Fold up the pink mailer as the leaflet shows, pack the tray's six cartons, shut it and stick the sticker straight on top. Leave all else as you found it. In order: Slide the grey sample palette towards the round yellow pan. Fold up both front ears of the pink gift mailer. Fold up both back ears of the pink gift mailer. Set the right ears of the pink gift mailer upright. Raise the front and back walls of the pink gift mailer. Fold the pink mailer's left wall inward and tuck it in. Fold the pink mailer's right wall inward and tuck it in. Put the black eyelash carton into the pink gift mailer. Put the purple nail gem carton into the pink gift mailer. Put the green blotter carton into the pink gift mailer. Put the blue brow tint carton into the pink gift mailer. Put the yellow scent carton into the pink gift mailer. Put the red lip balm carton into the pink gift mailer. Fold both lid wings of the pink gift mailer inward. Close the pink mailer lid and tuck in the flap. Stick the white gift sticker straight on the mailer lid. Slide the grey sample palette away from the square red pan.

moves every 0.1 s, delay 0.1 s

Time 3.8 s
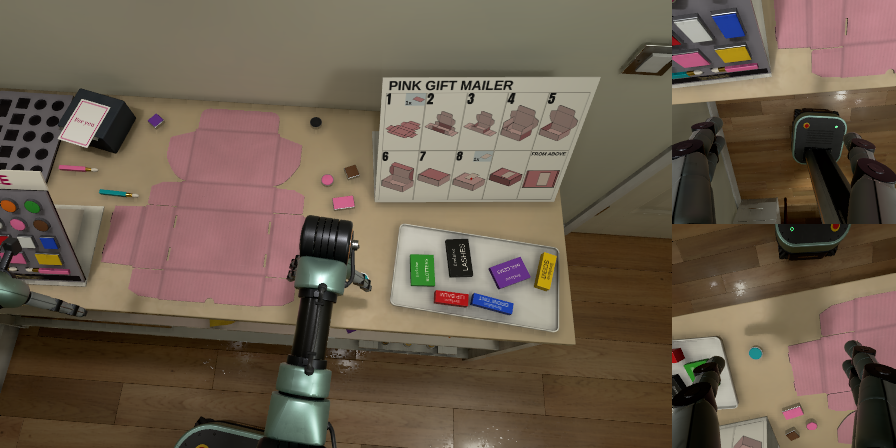C570 R498719304500600500402500521126t500425646i512574647m488574647e486660225 L369706290500600500598500478126t500575645i512426647m488426647e347674218

R500499499 L500499499
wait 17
R500498496501500501500t500501500i500499500m500499500 L501499498501502500500t500499500i500501500m500501500
R495494482502500505500t500509500i500491500m500491500 L504498494504510499500t500491500i500509500m500509500
R490489466504500509500t500512500i500488500m500488500 L507497490508518499500t500488500i500512500m500512500
R488487459505499512500t500511500i500489500m500489500 L508496487510523499500t500489500i500511500m500511500
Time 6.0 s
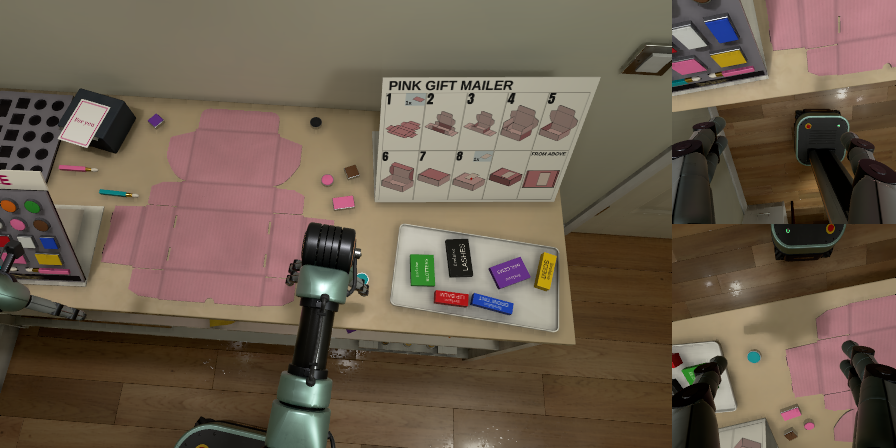C570 R496717300495600502402495521121t500430646i512568647m488568647e486663222 L370706289501600504595500469121t500570646i512432647m488432647e347674216

R489488461506499512500t500508499i500490499m500490499 L509496486510525499500t500492500i500511500m500511500
R490491466505500511500t500506500i500489500m500489500 L510496488510526500500t500493500i500511500m500511500
R490493468504500510500t500506500i500489500m500489500 L510497490510527502500t500494500i500511500m500511500
R492493470504500509500t500506500i500488500m500488500 L510498490510526503500t500494500i500511500m500511500
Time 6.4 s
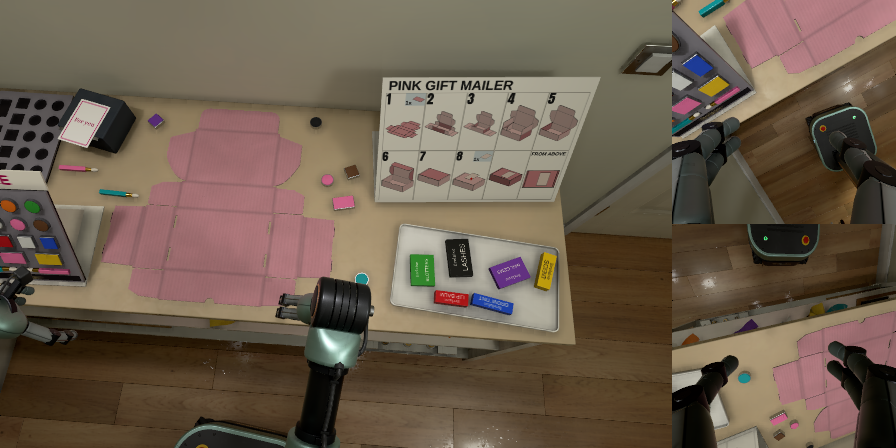C570 R491713284479597511405478520096t500441646i512554647m488554647e487673204 L374705284505598518577507436096t500558646i512446647m488446647e345675206

R492493470504500508500t500507500i500489496m500489496 L511499489511527503500t500494499i500511496m500511496
R492491471503500508500t500508500i500489492m500489492 L511499489511526503500t500493499i500511492m500511492
R491489470501500508500t500508500i500494494m500494494 L511498490511526505500t500492500i500506496m500506496
R489486467500500508500t500509497i500497495m500497495 L512498490511526506500t500491497i500504495m500504495
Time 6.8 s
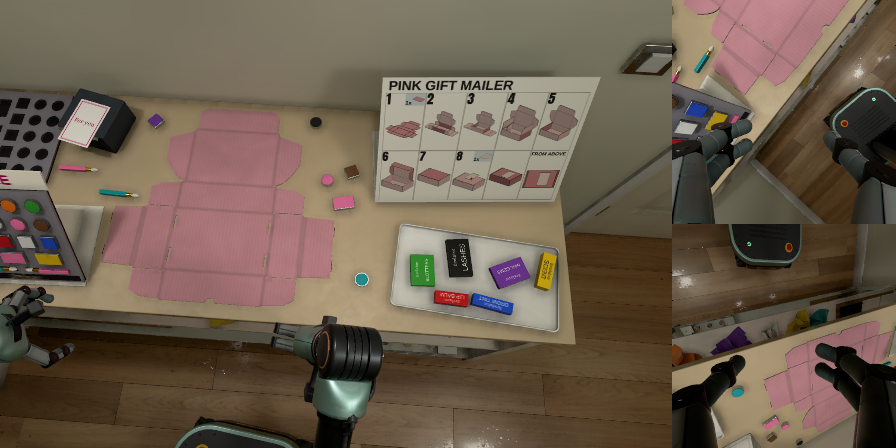C570 R487709272468593516408465518073t500450646i512540642m488540642e490677189 L378704280510595530546523414074t500551645i512460642m488460642e346676194

R487485465498499508500t500509494 L512499490511525506500t500491494
R483482461497499508500t500504496i500499499m500499499 L512499489512524507500t500496497i500501499m500501499
R480478458495498508500t500505502i500495499m500495499 L512498489512523507500t500494502i500505498m500505498
R485483468496498506500t500500499i500500499m500500499 L508498491509517505500t500499499i500500499m500500499
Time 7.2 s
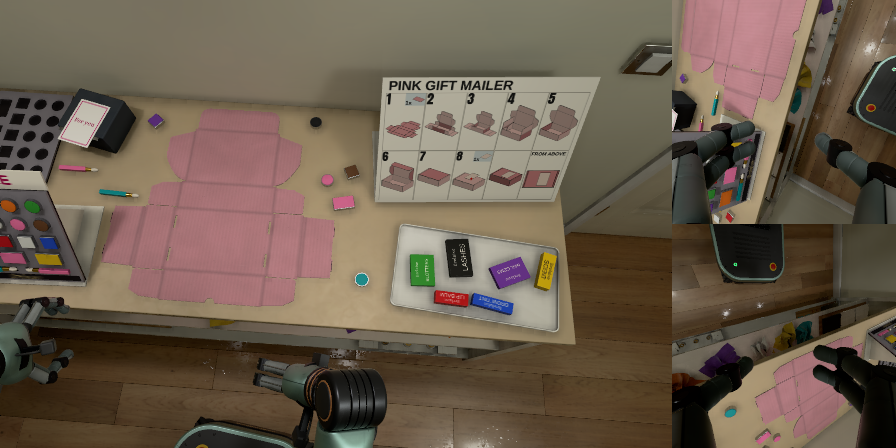C570 R480702257458590513412456519062t500458641i512538639m488538639e493678177 L383704276514590542510541409063t500542641i512462639m488462639e352676182

Rt500504499i500498500m500498500 Lt500496498i500501500m500501500
R499499498t500499497i500502500m500502500 Lt500502497i500498500m500498500
R500500501t500500496 Lt500500496
Rt500500496 Li500499500m500499500
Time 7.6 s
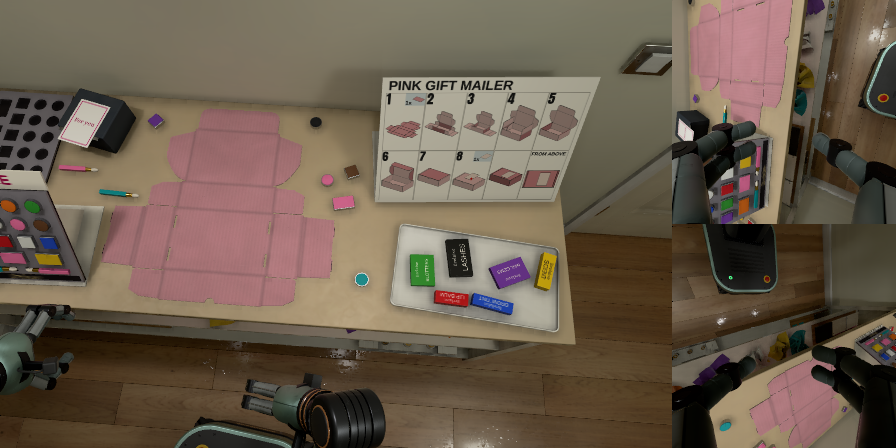C570 R478699251454588510414453518059t500461641i512536638m488536638e494678172 L384704275516588545498546411059t500539640i512463638m488463638e355675176

B505500502
B517499507
B531499513
B544499518
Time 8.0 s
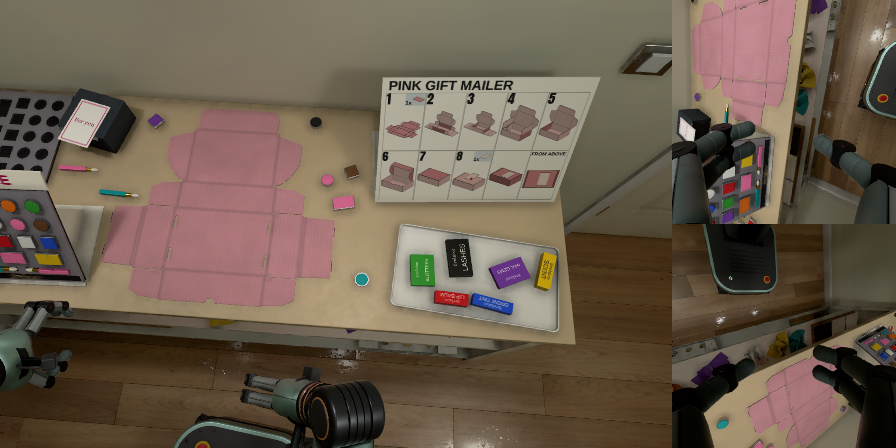C570 R477698254454588510413453517059t500461637i512537638m488537638e494678176 L384703277516587546500546411060t500539637i512463638m488463638e355675178

B554499522
B560498525
B559498525
B554499523
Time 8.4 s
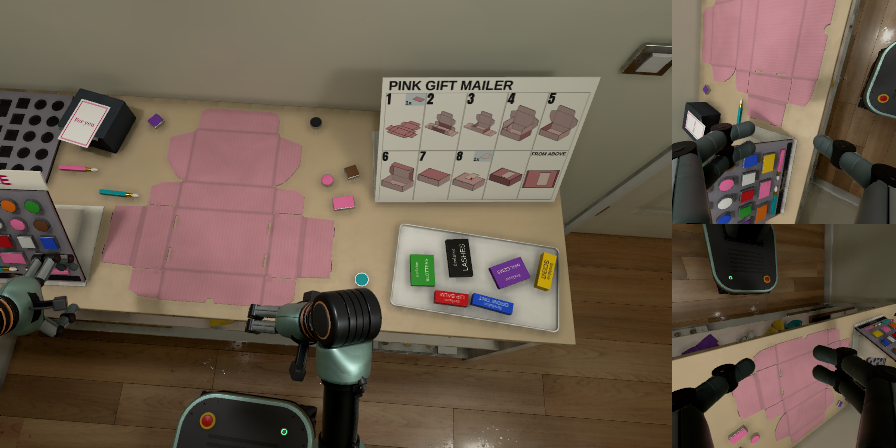C570 R477699283453588506413453512059t500461637i512537638m488537638e499678202 L382704299512588546506546411060t500539637i512463638m488463638e360675195

B548499520
B536499515
B521499509
hold
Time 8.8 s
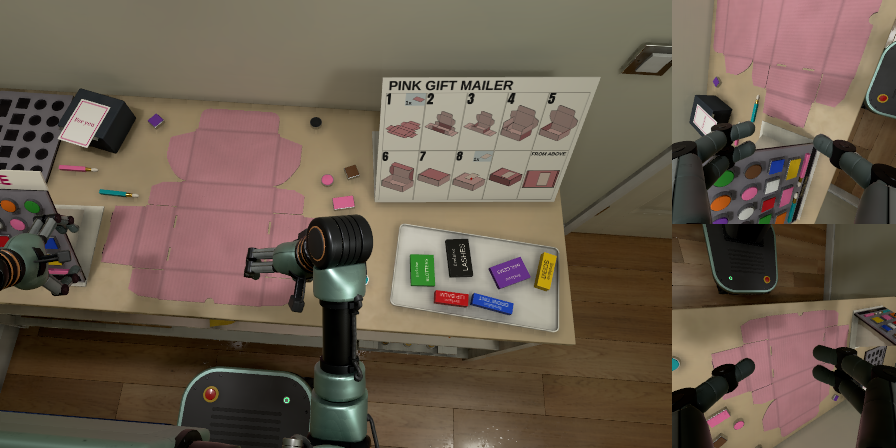C570 R475699304453588503412453507059t500461637i512537638m488537638e501678225 L379704315510588546511545412060t500539637i512463638m488463638e363675211

hold
B500500500
R500502499e499503503 L500502499e501504504
R500511504e499510503 L500511504e501511503
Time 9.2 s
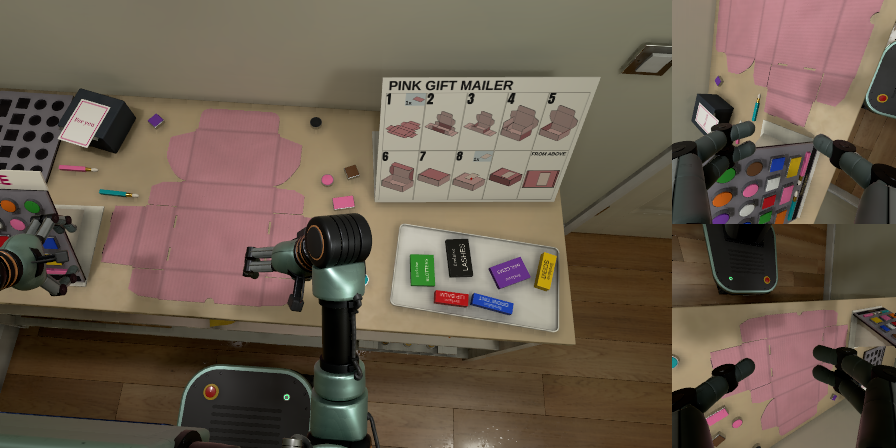C570 R475699303453588504412453506059t500461637i512537638m488537638e501678228 L379703314510588547511546412060t500539637i512463638m488463638e363675212

R500519504e499518501 L500520504e500518501
R500523501e500521499 L500524500e500521499
R500525498e499522498 L500524497e501521498
R500523497e499521499 L500522497e501521499
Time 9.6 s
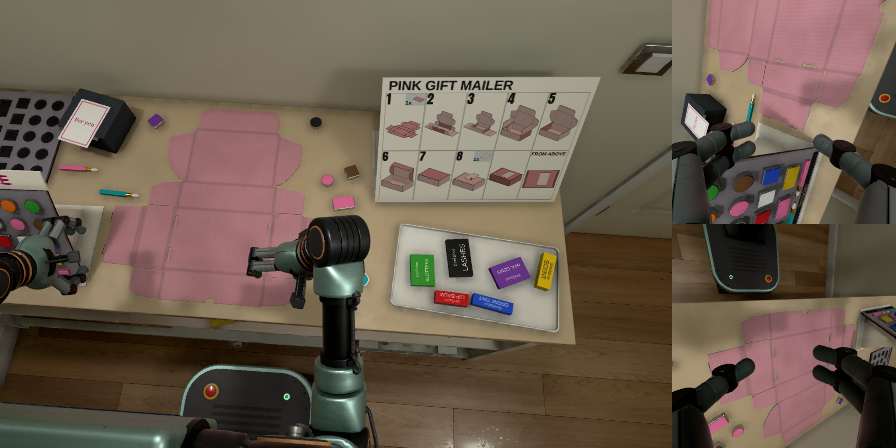C570 R475708305453588503412453507059t500461637i512537638m488537638e501685229 L379713316510588547511546412060t500539637i512463638m488463638e363681213

R500520498e500521500 L500520499e500521501
R500517500e500520501 L500518500e500521502
R500513500e501520503 L500514500e499521503
hold
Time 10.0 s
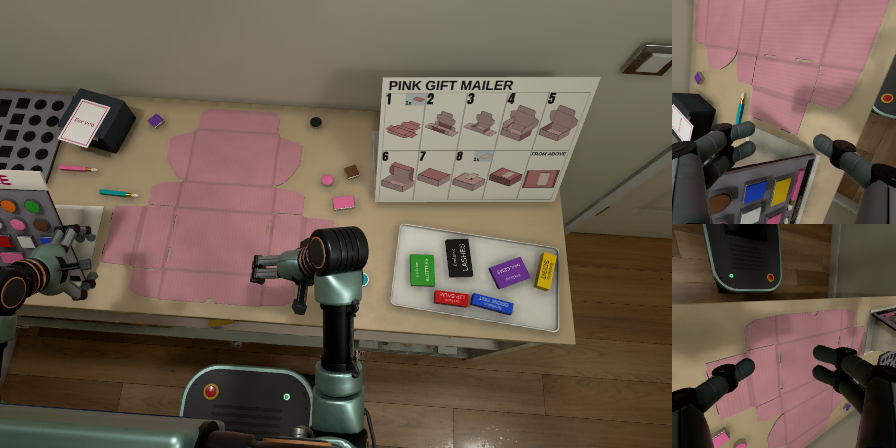C570 R475717304453588504412453506059t500461637i512537638m488537638e501694228 L379722315510588547511546412060t500539637i512463638m488463638e363690213

R500500499
hold
hold
hold
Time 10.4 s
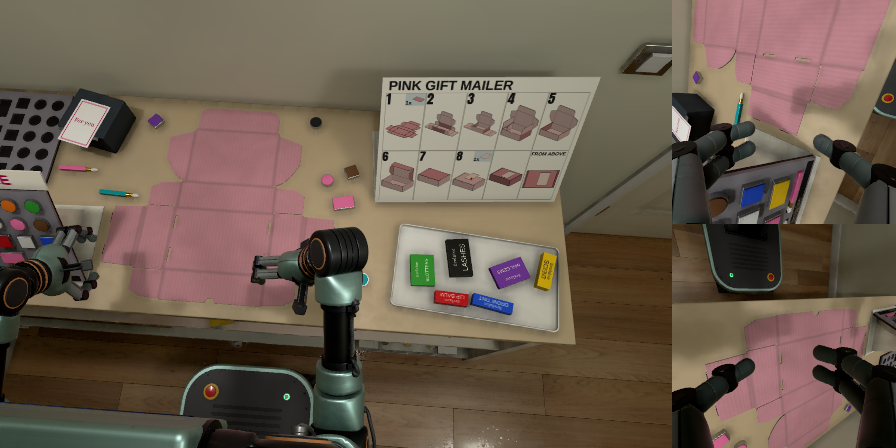C570 R475717304453588504412453506059t500461637i512537638m488537638e501697229 L379722315510588547511546412060t500539637i512463638m488463638e363693213

L495505502491504507500t500497497i500503495m500503495
L489511504482508514500t500495497i500501500m500501500
L488512506479509517500t500492498i500505499m500505499
L489512506479509517500t500499497i500501497m500501497
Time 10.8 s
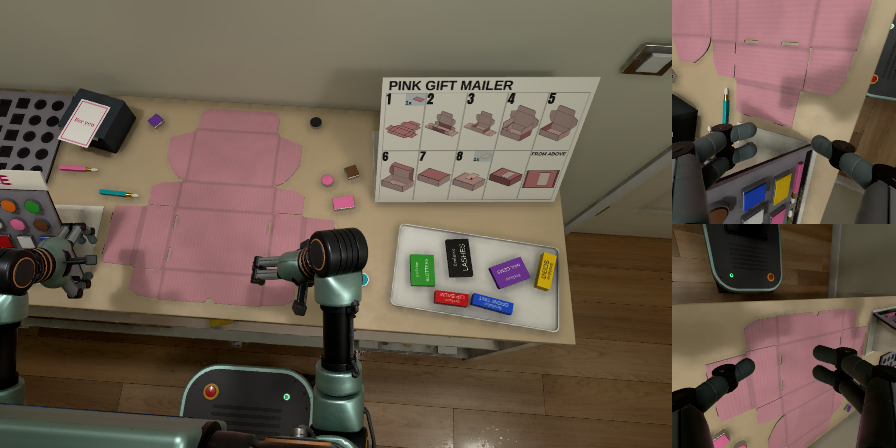C570 R475717304453588504412453506059t500461637i512537638m488537638e501697229 L376725316500595531499531405054t500536635i512464637m488464637e367696222

L489510504479510517500t500498500i500503498m500503498
L488509503479510517500t500493499i500507497m500507497
L486508502482508516500t500501499i500499499m500499499
L485506502485506515500t500499499i500501499m500501499
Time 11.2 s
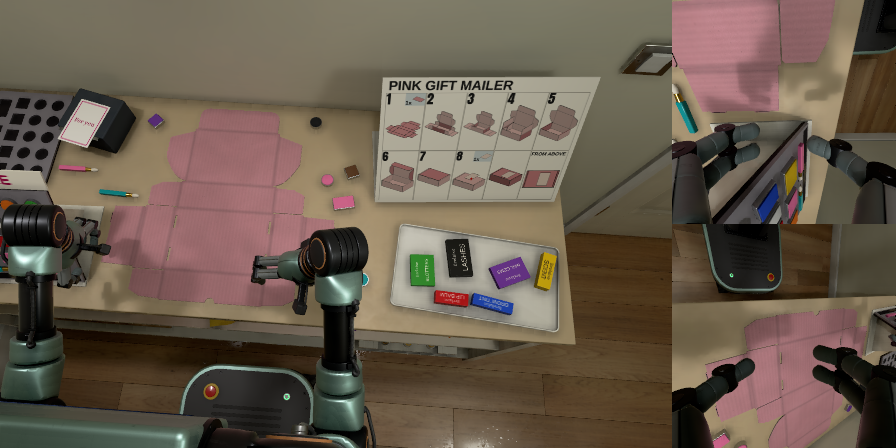C570 R475717304453588504412453506059t500461637i512537638m488537638e501697229 L370730318479598503481499402043t500530634i512470634m488470634e379697239

L485504501490504513500t500505499i500496499m500496499
L484503501493503511500
L484502500494503510500
L485501500494503509500i500499500m500499500
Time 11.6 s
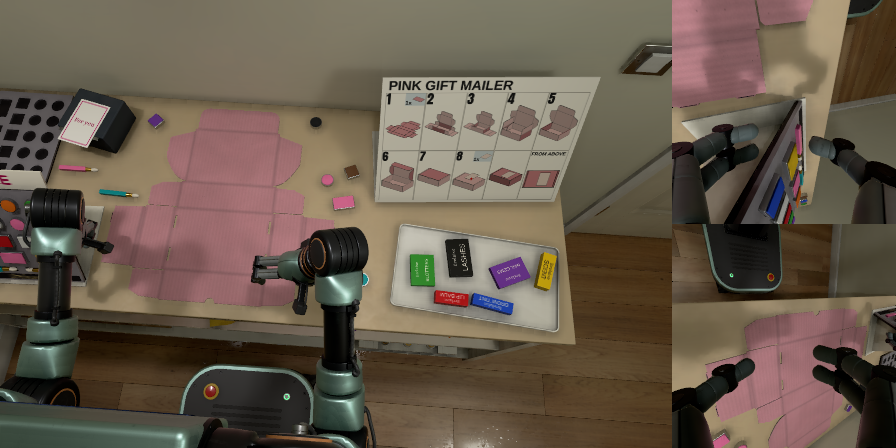C570 R475717304453588504412453506059t500461637i512537638m488537638e501697229 L363732318461592491477481405050t500534632i512467633m488467633e382696246

L491501500497502506500t500501500
hold
hold
L500499499500500500500
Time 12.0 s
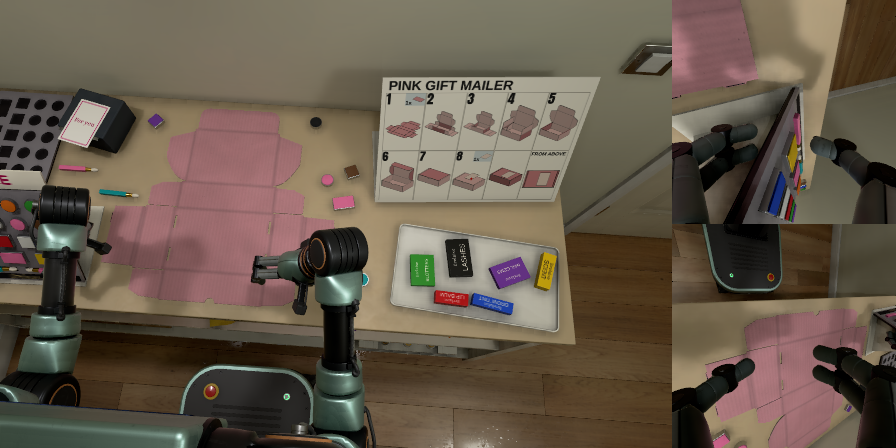C570 R475717304453588504412453506059t500461637i512537638m488537638e501697229 L360732318454588488476475406052t500535632i512466633m488466633e382696248

L500499499t500496498i500504498m500504498
Lt500495498i500505498m500505498
Lt500495498
Li500503499m500503499
Lt500499499i500506499m500506499
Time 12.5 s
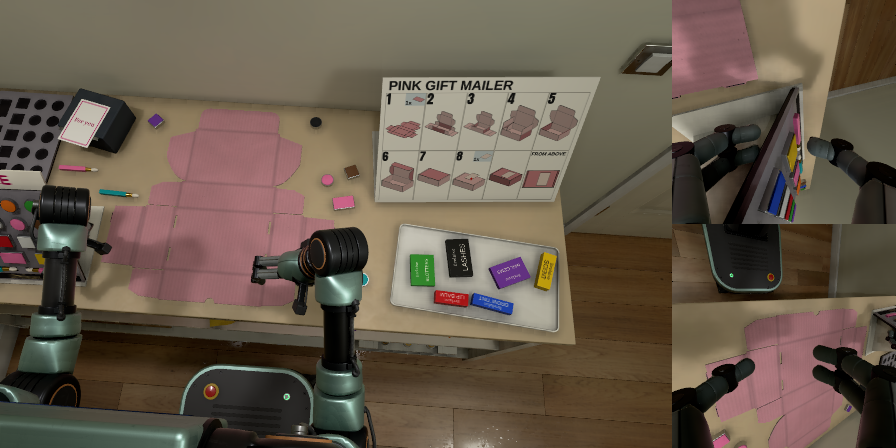C570 R475717304453588504412453506059t500461637i512537638m488537638e501697229 L360732318454588488476475406043t500531630i512470631m488470631e383696248

Lt500495500
Lt500494500i500505500m500505500
Lt500495500i500505500m500505500
Li500505500m500505500
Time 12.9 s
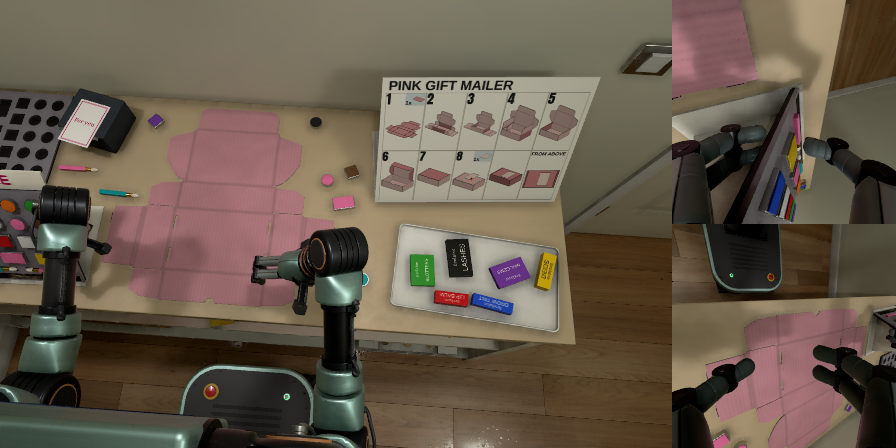C570 R475717304453588504412453506059t500461637i512537638m488537638e501697229 L360732318454588488476475406034t500526630i512476630m488476630e383696248

Lt500498500i500499500m500499500
Lt500497500i500498500m500498500
Lt500497500m500498500
Lt500496500
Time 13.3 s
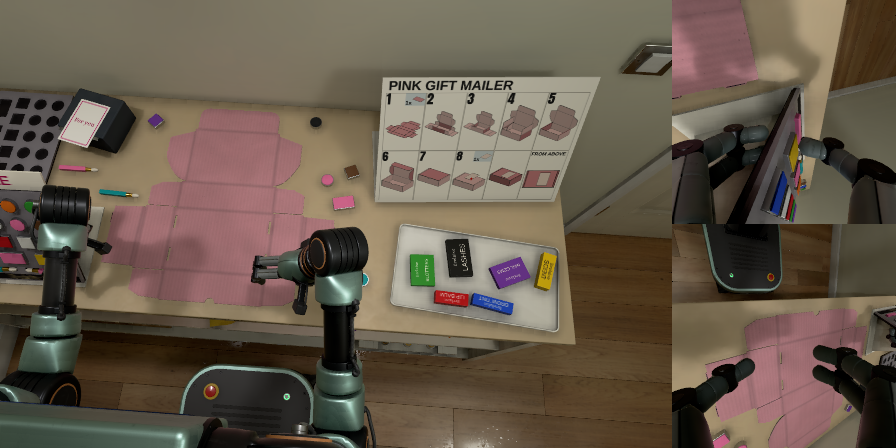C570 R475717304453588504412453506059t500461637i512537638m488537638e501697229 L360732318454588488476475406029t500523630i512477631m488477631e383696248

Lt500496500
hold
Lt500498500
Lt500498500
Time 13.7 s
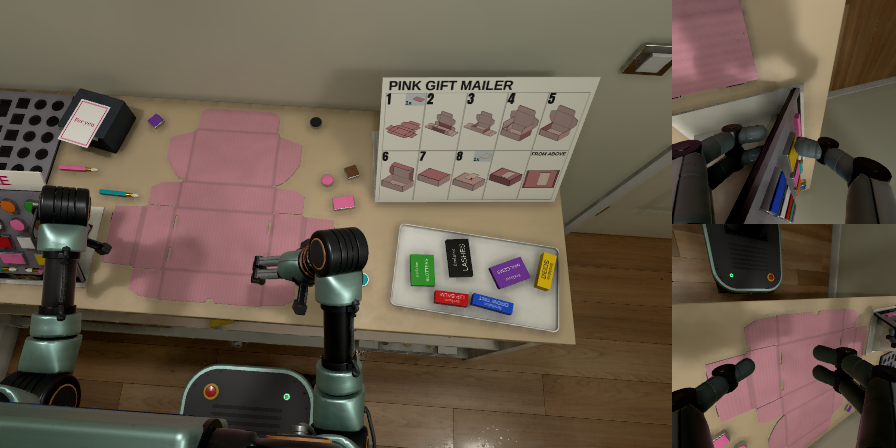C570 R475717304453588504412453506059t500461637i512537638m488537638e501697229 L360732318454588488476475406025t500518630i512476631m488476631e383696248

hold
Lt500498500
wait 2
Lt500499500
hold
Lt500499500
Lt500502499i500502499m500501499
Lt500500498i500504499m500504499
Lt500498500i500505500m500505500
Lt500499500i500502500
Lt500499501i500499500m500499500
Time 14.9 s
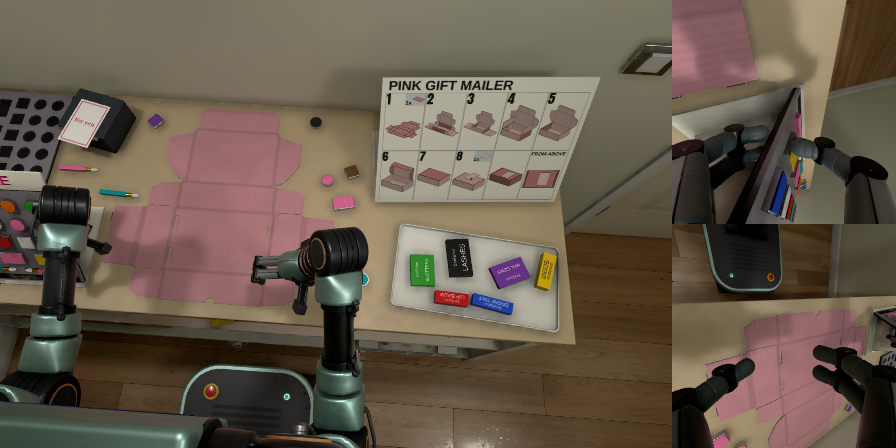C570 R475717304453588504412453506059t500461637i512537638m488537638e501697229 L360732318454588488476475406020t500515629i512478631m488479631e383696248

Lt500502499i500502499m500502499
Lt500499498i500505498m500504498
Lt500496496i500507497m500507497
hold
Li500506498m500506498
Lt500495498
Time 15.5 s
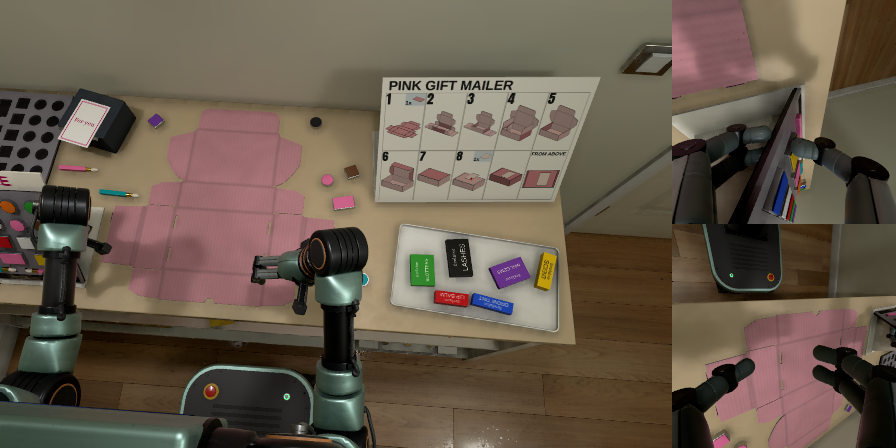C570 R475717304453588504412453506059t500461637i512537638m488537638e501697229 L360732318454588487477475406018t500515628i512480630m488480630e383696248

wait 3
L498499499
L489499499
L479500500
L473500501
L472500502
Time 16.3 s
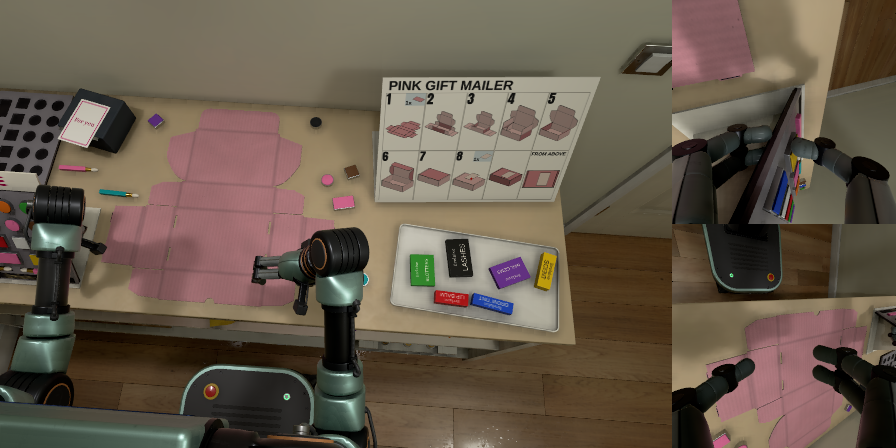C570 R475717304453588504412453506059t500461637i512537638m488537638e501697229 L356732318454588487477474406018t500515628i512481630m488480630e378696249

L473500502
L473499501
L472499500
L474499499
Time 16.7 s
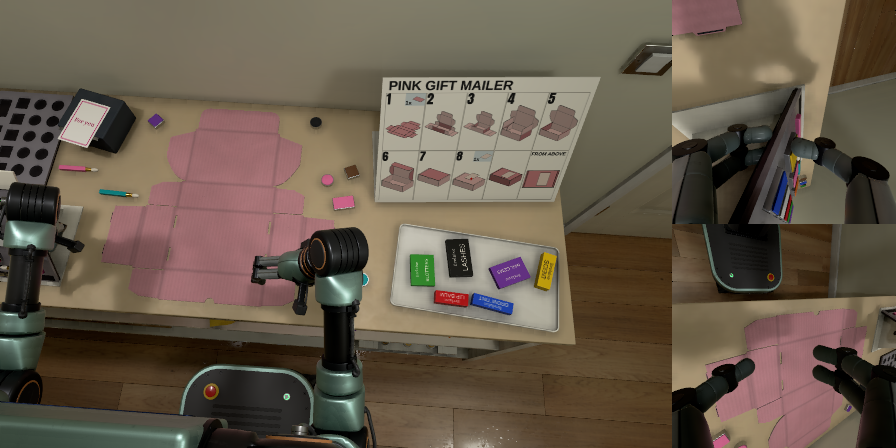C570 R475717304453588504412453506059t500461637i512537638m488537638e501697229 L345732319454588488476474406018t500515628i512481630m488480630e365696250

L483499499
hold
hold
hold
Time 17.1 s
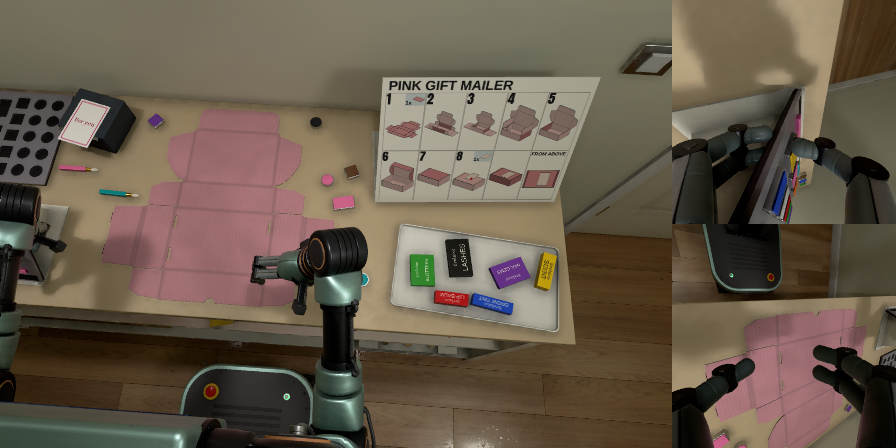C570 R475717304453588504412453506059t500461637i512537638m488537638e501697229 L338732319454588487476474406018t500515628i512481630m488480630e357695250

hold
Lt500494497m500506498
L500498499
L500498499500501499500
hold
L500498499501500500500
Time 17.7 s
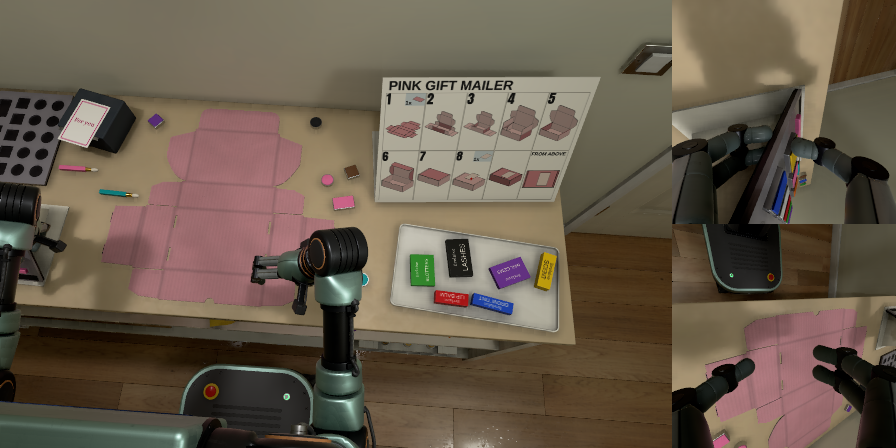C570 R475717304453588504412453506059t500461637i512537638m488537638e501697229 L338732320455588487476474406018t500515629i512481630m488480631e357695250

hold
Lt500495497i500504498m500505498
Lt500498499i500501499m500502499
Lt500501500i500499500m500499500
Lt500502500i500498500m500498500
Lt500504500i500497500m500497500
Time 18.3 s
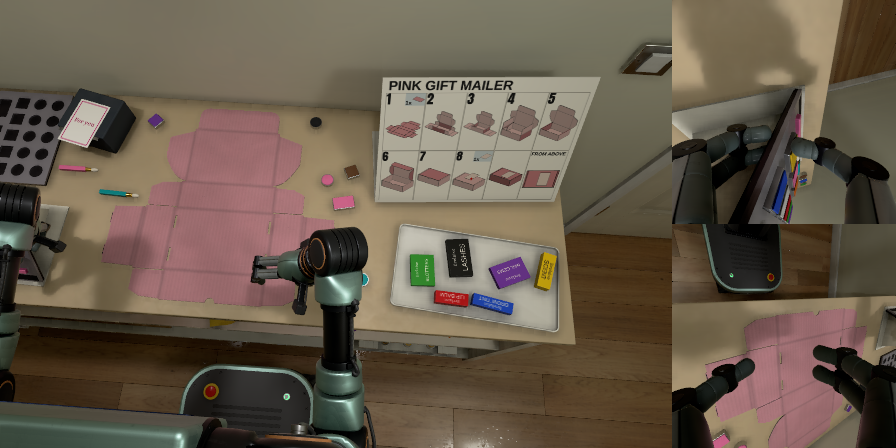C570 R475717304453588504412453506059t500461637i512537638m488537638e501697229 L338732320454588488476475406019t500516629i512480631m488479631e357695249

Lt500505500i500496500m500496500
Lt500514502i500488501m500489501
Lt500517506i500486507m500487507
Lt500516507i500489506m500489506
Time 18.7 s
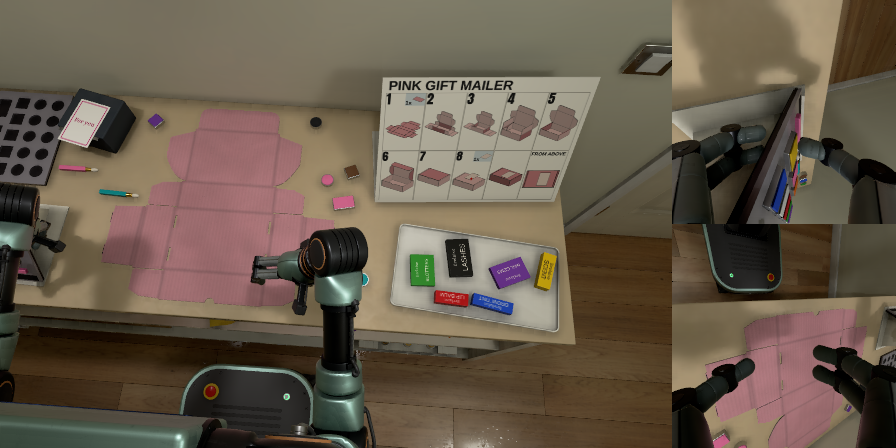C570 R475717304453588504412453506059t500461637i512537638m488537638e501697229 L338732320455588488476475406036t500525630i512472631m488472632e357695249

Li500493505m500492505
Li500497502
Lm500498501
Li500499501
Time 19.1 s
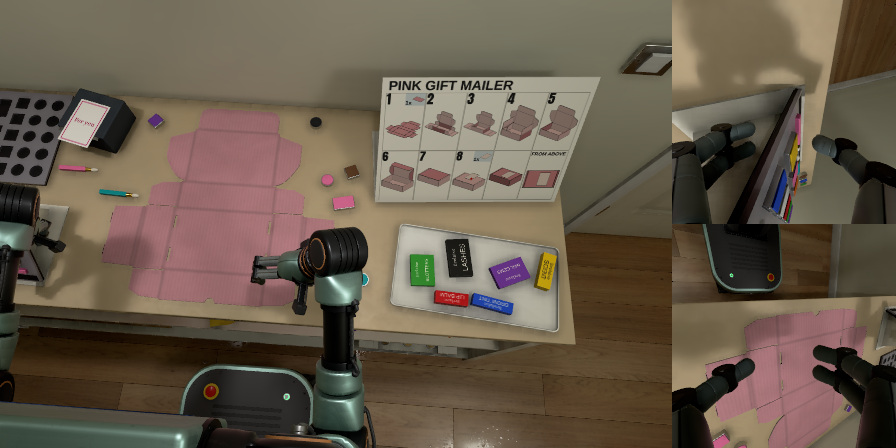C570 R475717304453588504412453506059t500461637i512537638m488537638e501697229 L338732320455588488476475406058t500538636i512463638m488462638e357695249

hold
Lt500501500
Lt500501501
L502499499501500498500
L513495498505498492500
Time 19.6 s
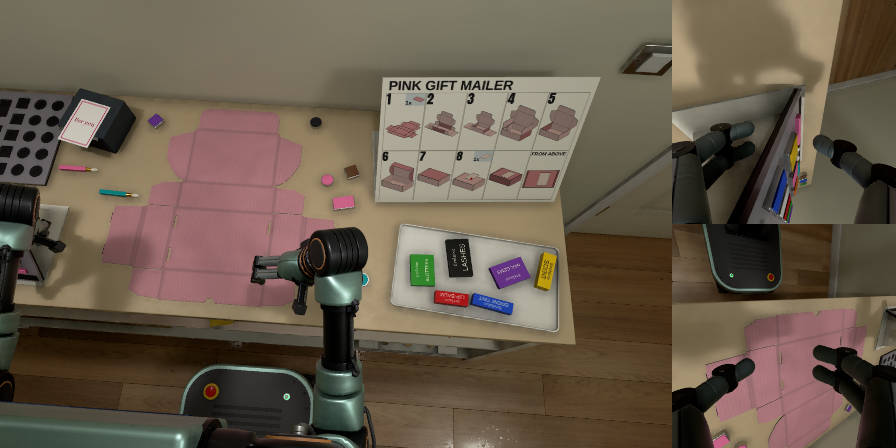C570 R475717304453588504412453506059t500461637i512537638m488537638e501697229 L338732320455588488476475406060t500539637i512462638m488462638e357695249

L524490496509497485500
L530488494509503482500
R500500498 L531489493507511482500
L530492494505518485500
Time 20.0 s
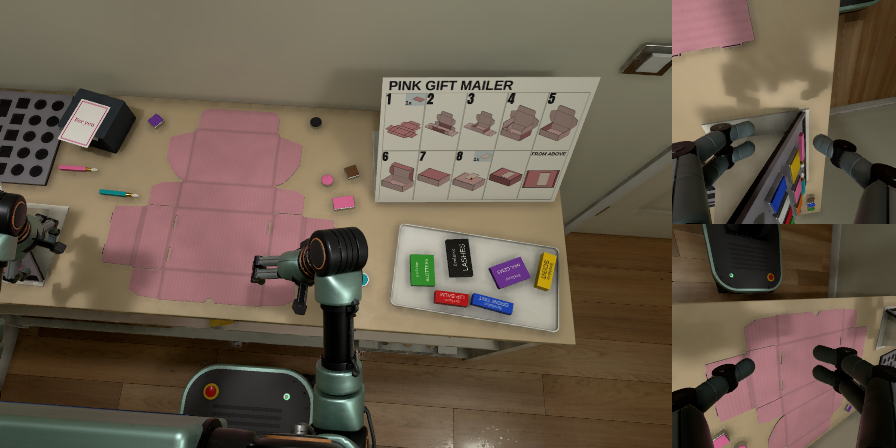C570 R475717304453588504412453506059t500461637i512537638m488537638e501697229 L348728318475597499470491405060t500539637i512462638m488462638e352694245

R499500499 L527493494503523487500
R499501499 L526494493502525488500
L525494493503525488500
L526494492503525488500
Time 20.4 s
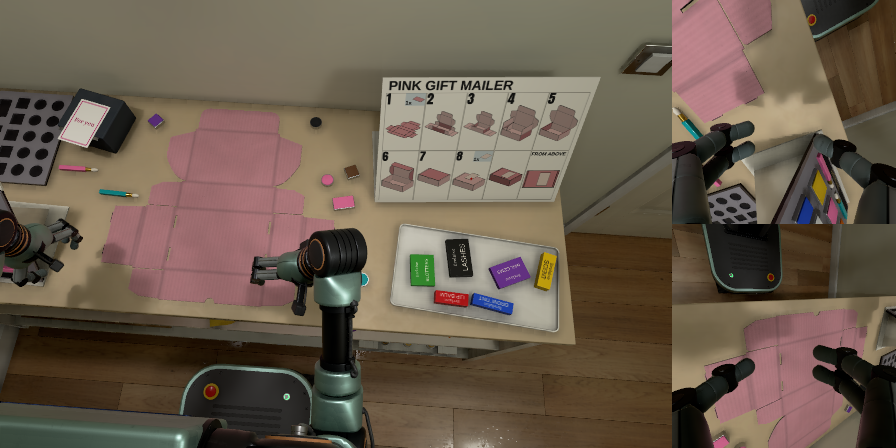C570 R474718304453588504412453506059t500461637i512537638m488537638e501697228 L360726316495599509439504421060t500539637i512462638m488462638e348693239

R499500498 L526493493503525488500
L527493493503525488500
R499501499 L526493493502525488500
L525493493502525488500
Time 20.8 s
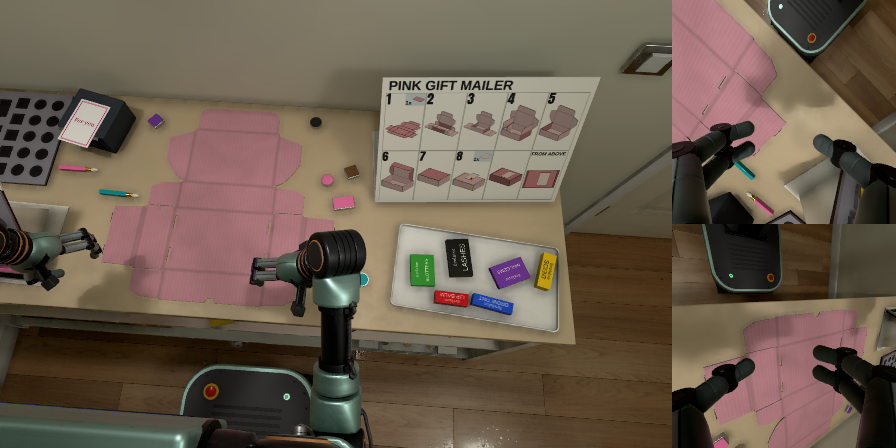C570 R474718304453588504412453506059t500461637i512537638m488537638e500697228 L372723313516598511417519448060t500539637i512462638m488462638e345692235

R500501499 L525493494503525488500
L526494494503525488500
R500500498 L527494494503525488500
R499500499500501500500 L527495494503524489500
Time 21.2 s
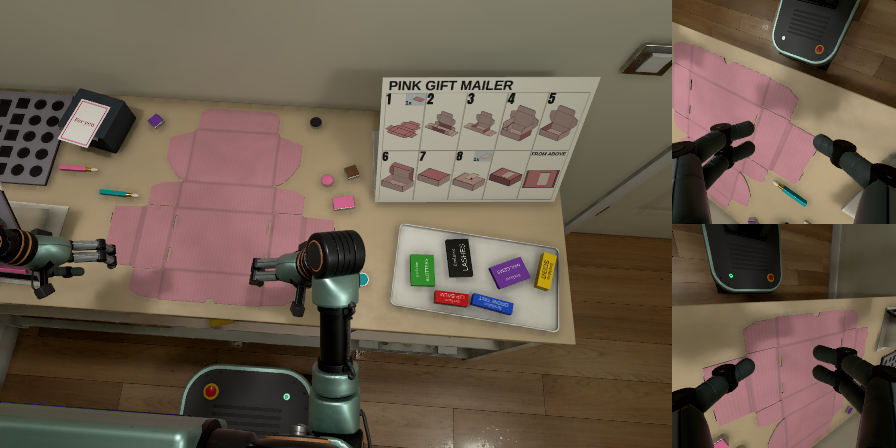C570 R474719304453588504412453506059t500461637i512537638m488537638e500697228 L383721311536593505408536483060t500539637i512462638m488462638e344692235

L526495494502522489500
R500500499 L516497496501514493500
R500500499
L500499499500501500500
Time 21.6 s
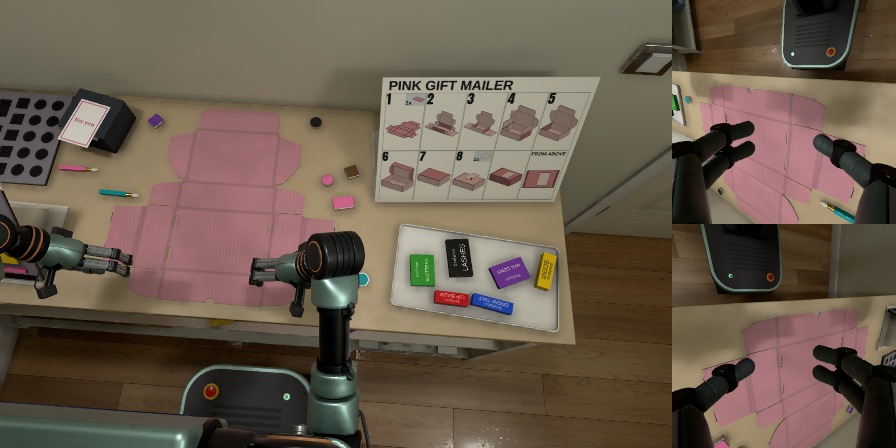C570 R474719304453588504412453507059t500461637i512537638m488537638e499697227 L392720309547588496412547508060t500539637i512462638m488462638e350694238

hold
L500499499
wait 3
R500498499
hold
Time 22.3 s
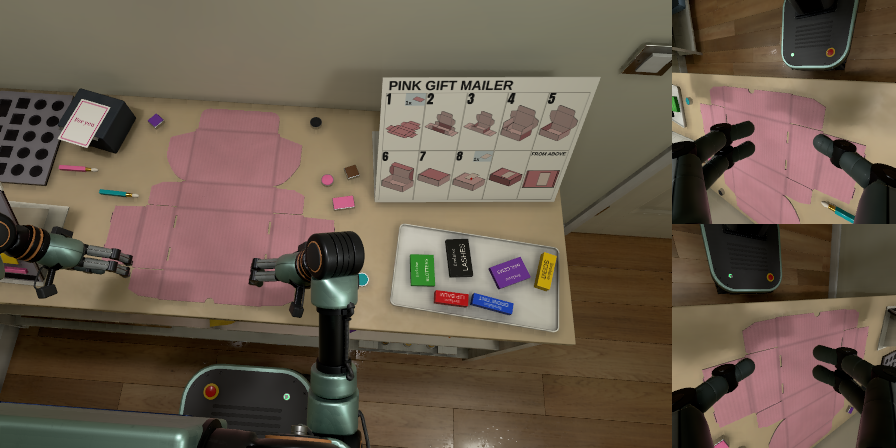C570 R473719304453588504412453507059t500461637i512537638m488537638e499697227 L392720309547588496412547508060t500539637i512462638m488462638e350694238

hold
hold
R501519500 L500519500
R501538501 L500538501
R501543501 L499544501
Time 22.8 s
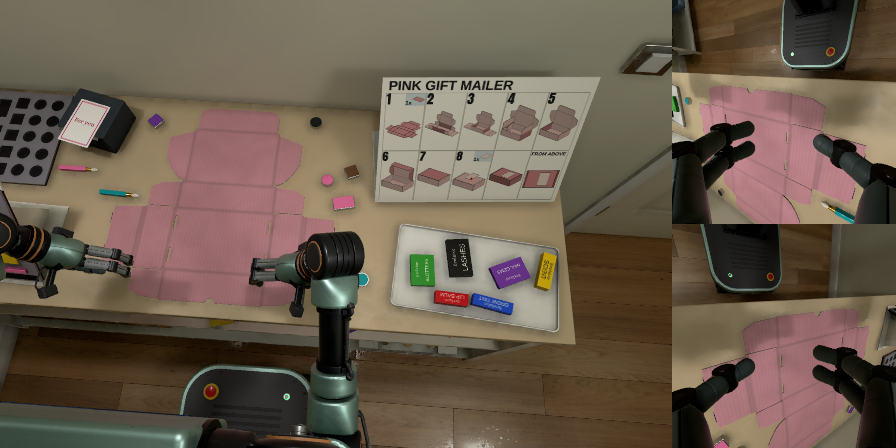C570 R474722304453588504412453507059t500461637i512537638m488537638e499697226 L392723310547588496412547508060t500539637i512462638m488462638e351694237

R502538501 L498540502
R501528500 L499530501
R499519499 L500520499501500501500
R499515499 L501515498
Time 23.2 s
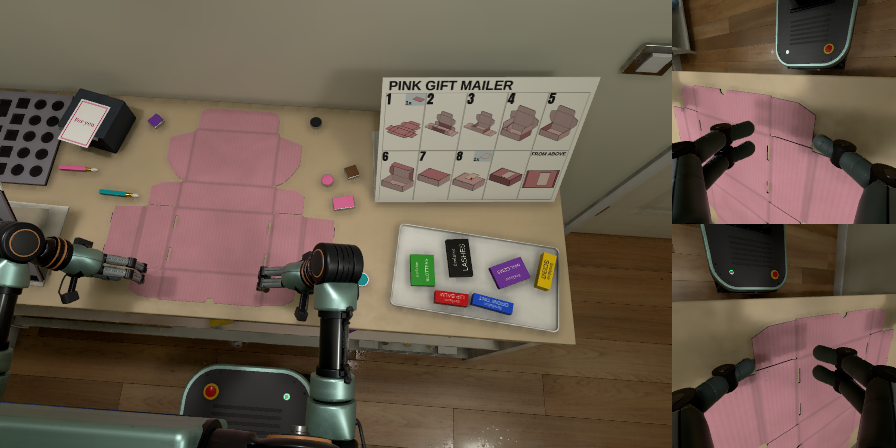C570 R474738305453588504412453507059t500461637i512537638m488537638e498697224 L392740311547588496412547508060t500539637i512462638m488462638e355695234

R499513499 L501514499
R497508499 L504508499
R495502500 L506502499
R493499500 L507501499
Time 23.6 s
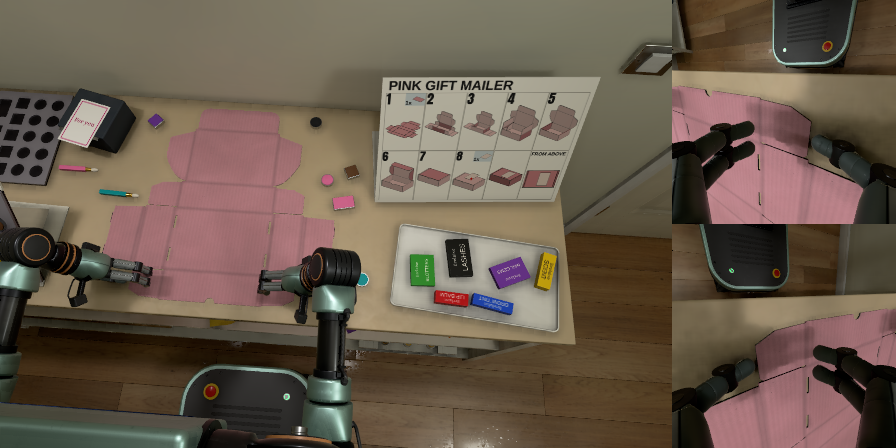C570 R473744305453588504412453507059t500461637i512537638m488537638e496697223 L392745310546589496412547508058t500537636i512462638m488462638e358696233

R493499500 L507500499t500503501
R496496499 L505497499500500499500
R498492499 L504493499
R498488500 L504489499t500501501
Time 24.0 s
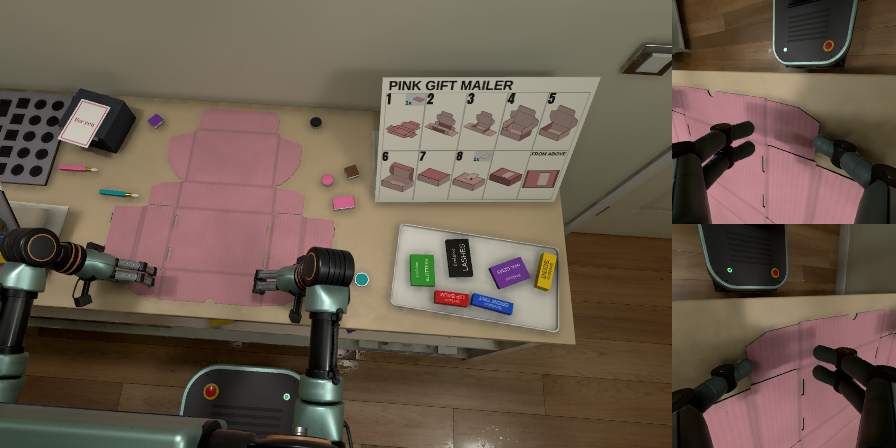C570 R471743305453588504412453507060t500460637i512537638m488537638e493697223 L394745310546589496412546509060t500539637i512462638m488462638e360696233

R496484501 L505485499
R492481501500500500500t500502500 L508481499
R487480500t500504500 L512480499t500497500
R483481500500500503500 L517480499500500497500t500494500
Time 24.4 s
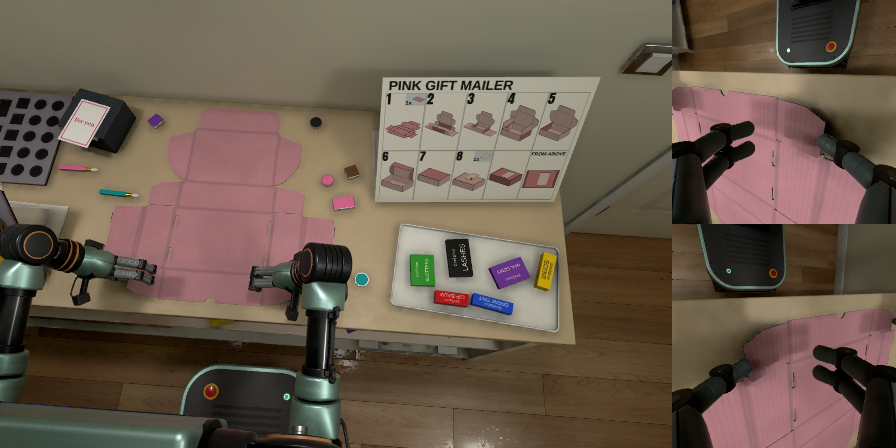C570 R469737305454589504412454507063t500458637i512537638m488537638e491697224 L396739310546589496412547508065t500544638i512462638m488462638e362696234

R479484500500500507500t500507499 L521483498500500493500t500491499
R475489501500500511500t500510499 L525488498499500489500t500487499
R471496501501500515500t500513499 L529495498498501485500t500482498
R469507502501500518500t500512501 L533504497498501482500t500476499
